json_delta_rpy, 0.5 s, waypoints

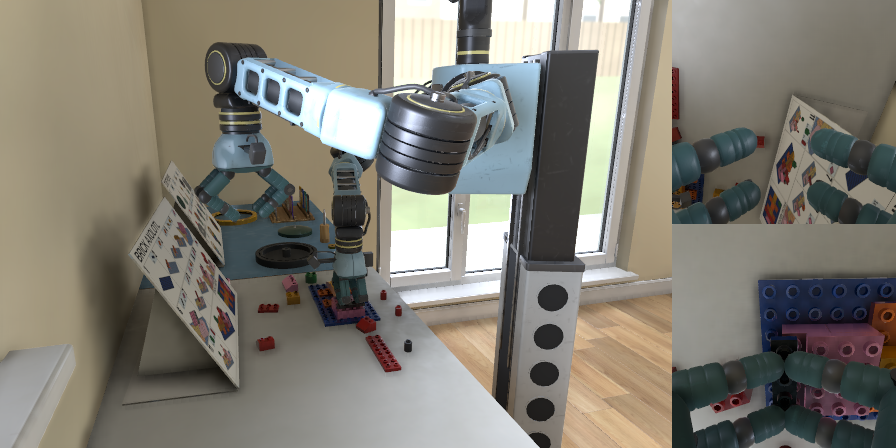R 294 20 36, 0 0 -100, 31 -95 0, 0, tips 19 -8 109, 19 8 109, -19 7 109, -19 -6 109. L 422 337 315, 0 0 -100, 86 50 0, 28, tips 19 22 109, 19 -22 109, -19 -22 109, -19 22 109. Base. Camera 211 1041 511, 10 -96 -27, -99 -10 -1

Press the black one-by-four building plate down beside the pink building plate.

{"right": {"position": {"x": 0.2, "y": -5.2, "z": -5.7}, "rotation": {"roll": 0.9, "pitch": -2.5, "yaw": 0.0}, "thumb": {"thumb_x": 0.0, "thumb_y": 6.0, "thumb_z": -5.0}, "index": {"index_x": 0.0, "index_y": -11.0, "index_z": -9.9}, "middle": {"middle_x": 0.0, "middle_y": -10.0, "middle_z": -8.0}, "ring": {"ring_x": 0.0, "ring_y": 9.0, "ring_z": -7.0}}, "left": {"position": {"x": 0.4, "y": -0.1, "z": -0.4}, "rotation": {"roll": -0.2, "pitch": -0.4, "yaw": 0.0}, "index": {"index_x": 0.0, "index_y": 0.0, "index_z": -0.1}, "middle": {"middle_x": 0.0, "middle_y": -0.5, "middle_z": -0.1}, "ring": {"ring_x": 0.0, "ring_y": 0.1, "ring_z": -0.1}}, "base": {"forward": 0.1, "left": 0.1, "turn_left": 0.0}}
